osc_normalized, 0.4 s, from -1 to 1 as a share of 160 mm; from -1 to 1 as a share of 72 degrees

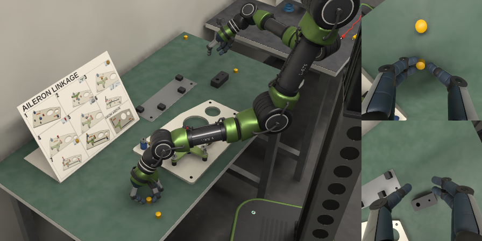R 439 -362 117, 37 -15 -91, -66 -73 -15, 40, tips 0 -29 145, 12 28 147, -12 28 146. L 514 412 19, -7 -5 -100, 78 61 -8, 18, tips 0 19 145, 12 -16 147, -12 -18 147. Base. Camera 196 1390 1270, 16 -73 -66, -97 -24 2

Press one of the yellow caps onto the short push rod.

[0.000, 0.000, 0.000, 0.000, 0.000, 0.000, 0.36, 0.000, 0.000, 0.000, 0.000, 0.000, 0.000, 0.000, 0.000, 0.000, 0.000, 0.000, 0.000, 0.000, 0.000, 0.000, 0.89, 0.000, -0.012, 0.000, 0.000, 0.010, -0.005, 0.000, 0.036, 0.000, 0.000, 0.000, 0.000]
